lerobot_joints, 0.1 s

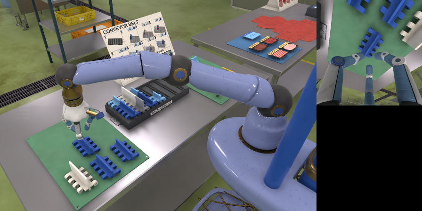R joints -43 65 17 33 -22 79 -36, 526 475 95, 13 -1 -99, 2 100 -1, 31, tips 0 -24 146, 20 11 146, -20 12 146. Torso joints 530. Base. Camera -137 717 725, 56 -54 -62, -69 -72 0
{"j1.pos": -43.1, "j2.pos": 64.8, "j3.pos": 17.1, "j4.pos": 32.9, "j5.pos": -22.2, "j6.pos": 79.4, "j7.pos": -35.6, "grip.pos": 22, "thumb_x.pos": 0.0, "thumb_y.pos": -24.0, "thumb_z.pos": 146.4, "index_x.pos": 20.3, "index_y.pos": 11.5, "index_z.pos": 146.2, "middle_x.pos": -20.4, "middle_y.pos": 11.7, "middle_z.pos": 146.4, "t1.pos": 530.0, "forward.pos": 0.0, "left.pos": 0.0, "turn_left.pos": 0.0}

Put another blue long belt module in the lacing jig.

{"j1.pos": -42.7, "j2.pos": 64.9, "j3.pos": 16.9, "j4.pos": 36.8, "j5.pos": -22.3, "j6.pos": 75.1, "j7.pos": -34.6, "grip.pos": 22, "thumb_x.pos": 0.0, "thumb_y.pos": -23.2, "thumb_z.pos": 146.4, "index_x.pos": 19.6, "index_y.pos": 11.7, "index_z.pos": 146.1, "middle_x.pos": -20.2, "middle_y.pos": 11.7, "middle_z.pos": 146.3, "t1.pos": 530.0, "forward.pos": 0.0, "left.pos": -0.2, "turn_left.pos": 0.0}
